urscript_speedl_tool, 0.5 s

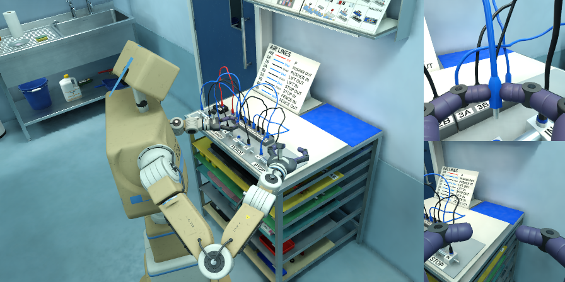R 191 784 1026, 45 8 89, 89 0 -45, 40, tips 0 -29 130, 0 28 131. L 29 1017 1559, 100 5 4, 4 0 -100, 6, tips 0 12 130, 0 -10 130. Base. Camera 1157, -6 58 81, 99 10 0

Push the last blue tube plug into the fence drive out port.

speedl(in_tool([0.000, 0.000, 0.000, 0.00, 0.00, 0.00]), a=5) # right
rq_move(173) # right
set_thumb([0.000, 0.000, 0.000]) # right
set_index([0.000, 0.000, 0.000]) # right
speedl(in_tool([-0.068, 0.000, 0.003, 0.00, 0.00, 0.00]), a=5) # left
rq_move(255) # left
set_thumb([0.000, 0.000, 0.000]) # left
set_index([0.000, 0.000, 0.000]) # left
set_base([0.000, 0.000, 0.000])
